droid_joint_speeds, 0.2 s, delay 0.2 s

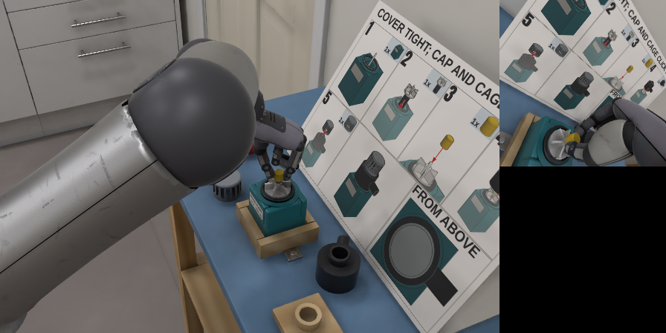R joints 127 12 59 106 -96 -74 113, 487 33 118, 0 0 -100, 92 -39 0, 4, tips 13 27 105, 13 50 106, 6 38 52, -8 36 47. Torso joints 705. Base. Camera 218 -509 649, 29 70 -65, 92 -38 0

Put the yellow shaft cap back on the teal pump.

[0.05, 0.01, 0.03, 0.01, 0.06, -0.02, -0.03, 0.84, 0.000, -0.021, 0.000, -0.001, 0.023, 0.000, 0.000, -0.005, 0.017, 0.000, -0.005, 0.020, 0.000, 0.000, 0.000, 0.00]
